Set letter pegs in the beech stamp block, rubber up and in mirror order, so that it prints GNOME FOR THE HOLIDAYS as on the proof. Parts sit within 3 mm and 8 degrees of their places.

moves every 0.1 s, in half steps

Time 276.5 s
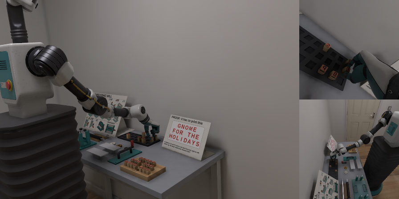C511 R492640640500600500570500571005t515533624i516562625m506543574r490540565l479539559e427565565

Rt501517494i502484494m500500497r500500497l501500497
R498484500m500500497r500500497
R498472500i503485495m500500497r500500497l500500498
R496454500m500500497r500500497l500500498
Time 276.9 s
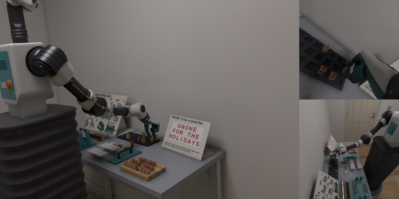C511 R492636640500600500570500571004t515534624i516561625m507544569r490540561l479539555e426566564

R496446496m500500497r500500497l500501498
R499450482
R501460460498498504500i502484494m500500497r500501497l500501498
R502468426498496508500
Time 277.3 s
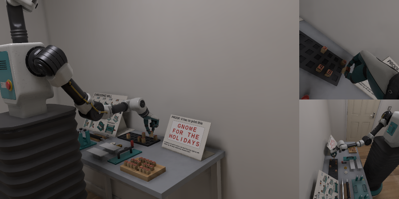C511 R492628635498600500570501572004t515534624i517561625m507544566r490541558l479541553e423570560

R505468396498496510500t502515495m500500497l500501498
R502472374498496510500
R500474364498496510500t503516495m500501498r499501499l500501499
R494478362
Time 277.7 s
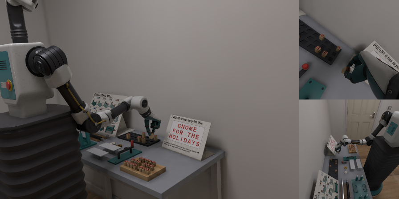C511 R493624615493600499568505573004t515534624i517561625m507544563r490541557l478542551e421580544

R488484362498498506500
R480490363498500502500r500502499
R474494361
R466500363500502498500
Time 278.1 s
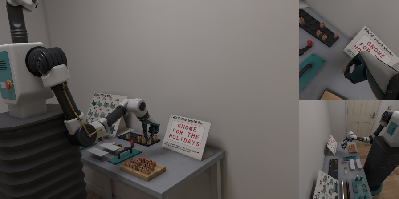C511 R489622584492600498567507574004t516534624i517561625m507545563r490543556l478542551e420587518

R462504365500502496500
R458508367502504494500
R456510367502504492500
R454514370500504492500
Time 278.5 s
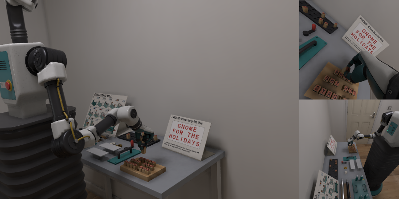C511 R481624558497600500569502572004t516534624i517561625m507545563r490543556l478542551e416583484

R456516383500502494500
R463520409500502496500
R474522437
R485524470500500498500
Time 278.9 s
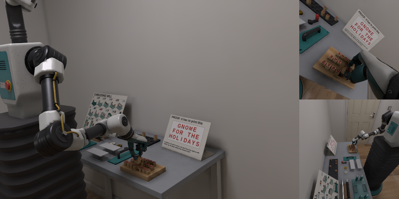C511 R475628541500600500570500571004t516534624i517561625m507545563r490543556l478542551e414569459

R494524490
R498516500
hold
hold
hold
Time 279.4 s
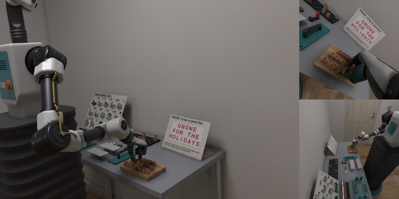C511 R475631540500600500570500571004t516534624i517561625m507545563r490543556l478542551e412569458

hold
R500498504
hold
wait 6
R502498506
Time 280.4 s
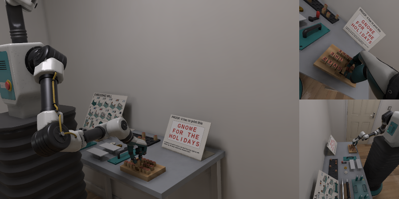C511 R475631540500600500570500571004t516534624i517561625m507545563r490543556l478542551e412569459

hold
hold
hold
Rt503516495
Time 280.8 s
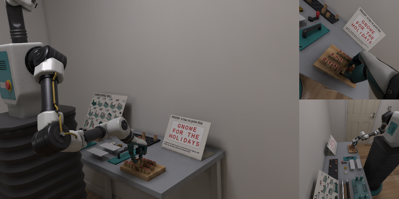C511 R475631541500600500570500571004t516534624i517561625m507545563r490543556l478542551e412570459

hold
hold
R500506502
R500514504
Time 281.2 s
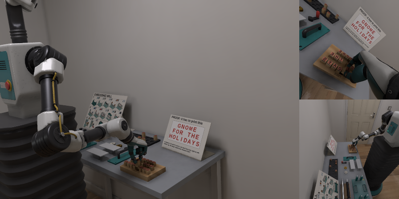C511 R475631541500600500570500571004t516534624i517561625m507545563r490543556l478542551e411570459

R498520504
R498518502
R500514502
R504508502
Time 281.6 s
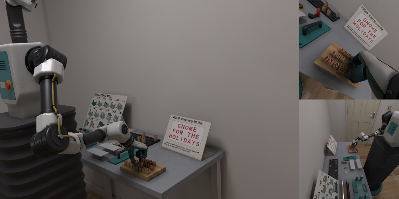C511 R475635541500600500570500571004t516534624i517561625m507545563r490543556l478542551e409572461

R504506504
R504506502
hold
hold
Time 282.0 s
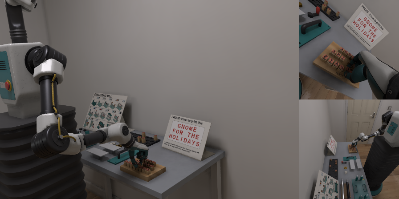C511 R475636540500600500570500571004t517533624i517561625m507545563r490543556l478542551e409572462

R500498504
hold
hold
R498506504
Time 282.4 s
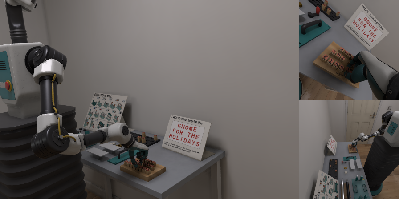C511 R475636540500600500570500571004t517533624i517561625m507545563r490543556l478542551e409572462

R498512502
R496514502
R498510500t502513496i501489497
R498506500t500504499i500496499
